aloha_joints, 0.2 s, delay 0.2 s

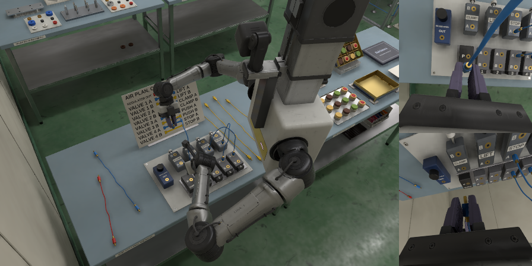R joints 22 60 -33 111 93 -85 -75, 396 -299 226, -18 51 -84, -95 -32 0, 14. L joints 66 26 -99 128 41 -61 38, 336 -40 227, 17 -52 -84, -95 -32 0, 14. Torso joints 535. Base. Camera 487 789 1422, -13 -64 -76, -99 15 4
[1.154, 0.454, -1.733, 2.234, 0.719, -1.067, 0.667, 0.15, 0.390, 1.044, -0.570, 1.940, 1.628, -1.480, -1.301, 0.15, 0.535, 0.000, 0.000, 0.000]

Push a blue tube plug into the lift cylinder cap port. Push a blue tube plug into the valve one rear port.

[1.157, 0.455, -1.732, 2.233, 0.722, -1.066, 0.665, 0.00, 0.393, 1.041, -0.570, 1.937, 1.628, -1.480, -1.301, 0.00, 0.535, -0.082, -0.036, 0.082]
